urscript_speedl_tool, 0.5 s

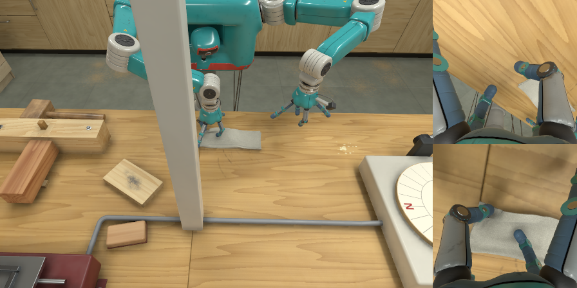R -25 779 737, 0 100 0, 87 1 -50, 43, tips 0 -28 123, 96 0 109, 0 28 123, -96 0 108. L 283 663 690, 0 100 0, 0 0 -100, 39, tips 0 26 123, 96 0 108, 0 -26 123, -92 0 112. Camera 1642, 0 76 65, 100 0 0

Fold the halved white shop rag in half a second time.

speedl(in_tool([-0.001, -0.010, -0.001, 0.00, 0.00, 0.00]), a=5) # right
rq_move(131) # right
set_thumb([0.000, -0.013, -0.001]) # right
set_index([0.000, 0.000, 0.000]) # right
set_middle([0.000, 0.016, -0.001]) # right
set_ring([0.000, 0.000, 0.000]) # right
speedl(in_tool([0.000, 0.000, 0.000, 0.00, 0.00, 0.00]), a=5) # left
rq_move(177) # left
set_thumb([0.000, 0.000, 0.000]) # left
set_index([0.000, 0.000, 0.000]) # left
set_middle([0.000, 0.000, 0.000]) # left
set_ring([0.000, 0.000, 0.000]) # left
